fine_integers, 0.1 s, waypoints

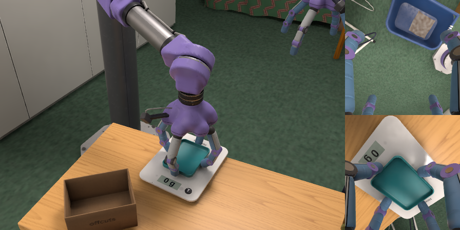R 721 -248 42, 0 0 -100, -34 94 0, 114, tips 0 -67 178, 55 0 178, 0 67 179, -50 0 179. L 736 258 232, 0 0 -100, 0 -100 0, 195, tips 0 110 179, 110 0 179, 0 -110 179, -110 0 179. Camera 1199 -715 679, -60 52 -60, 64 76 1
72097,-24835,4196,5399,-30945,-29,11440,0,-6726,17835,5466,-5,17824,-31,6674,17884,-4977,9,17900,73617,25840,23239,-31402,9,-21,19540,0,10979,17881,10987,-4,17877,-2,-10987,17877,-10987,2,17877

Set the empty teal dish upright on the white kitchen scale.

72101,-24841,3913,5460,-30990,61,9973,-100,-5445,17643,4365,-174,17530,-305,4857,17647,-3285,94,17443,73629,25835,23234,-31406,2,-23,19540,0,10979,17881,10987,-4,17877,-2,-10987,17877,-10987,2,17877
